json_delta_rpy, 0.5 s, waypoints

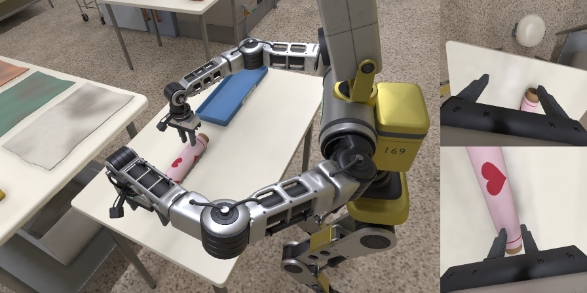R 552 -40 885, 0 0 -100, 96 -27 0, 30. L 532 308 958, 0 0 -100, 96 -27 0, 100. Base. Camera 137 688 1668, 27 -65 -71, -96 -25 -13

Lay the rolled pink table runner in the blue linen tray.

{"right": {"position": {"x": 0.2, "y": 5.3, "z": 13.2}, "rotation": {"roll": -0.5, "pitch": -1.2, "yaw": 0.0}, "grip": 0.31}, "left": {"position": {"x": 0.2, "y": -0.1, "z": -0.2}}, "base": {"forward": 0.1, "left": 0.0, "turn_left": 0.0}}
